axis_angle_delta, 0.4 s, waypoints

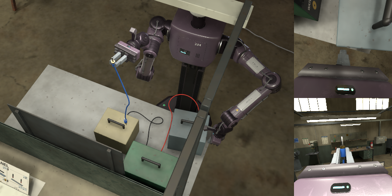R 624 -238 858, 95 -21 21, -21 -98 0, 17. L 494 264 186, 4 -24 -97, -99 -14 0, 0. Base. Camera 1442 221 2046, -50 -19 -85, -36 93 0

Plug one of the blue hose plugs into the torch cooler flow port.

right position: 0.0 0.0 0.0; gripper: 0.0
left position: 0.0 -0.2 0.0; gripper: 0.0
base: 0.0 0.0 0.0
